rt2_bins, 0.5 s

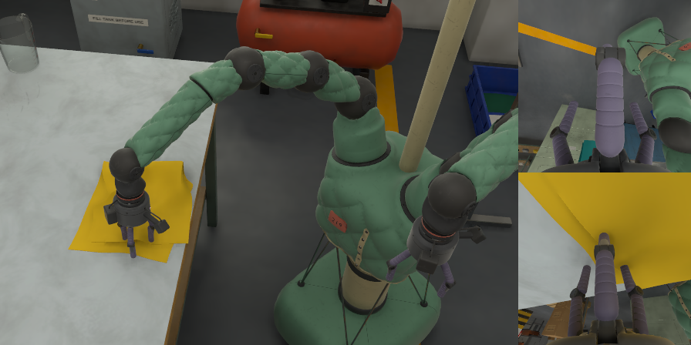R 697 -249 836, 9 10 -99, -68 -72 -14, 61. L 369 303 1046, 0 0 -100, 0 -100 0, 102. Camera 1048 569 2027, -46 -50 -73, -77 64 4

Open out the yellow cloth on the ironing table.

0 124 123 128 128 128 129 239 128 128 128 128 128 128 0
